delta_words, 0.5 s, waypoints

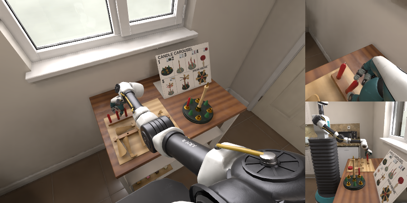R -208 696 519, -13 97 -22, -85 1 53, 17, tips 15 24 124, 15 69 125, 6 43 74, -10 40 66, -22 39 59. Base. Head -28 49. Camera 1560, 0 75 66, 100 0 0

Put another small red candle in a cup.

R right 0 close 10t500507500i500493500m500500500r500500500l500500500 B500500500
